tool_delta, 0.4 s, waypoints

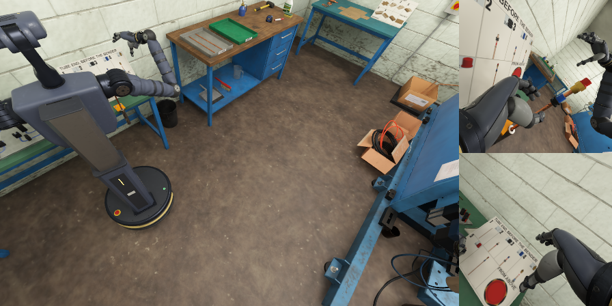R -607 680 1209, -55 82 16, -79 -57 23, 96, tips 15 -12 123, 21 106 124, 4 106 125, -13 107 122, -28 104 102. L -742 887 1029, 99 7 10, 10 -1 -99, 33, tips 15 -23 124, 24 -71 126, 6 -71 125, -10 -40 66, -22 -39 60. Base. Camera 1050, 7 83 56, 100 -8 0

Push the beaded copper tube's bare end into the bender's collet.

R500500500t500500500 L490499502499508501499t500500500i500500500m500500500l500500500 B500500500
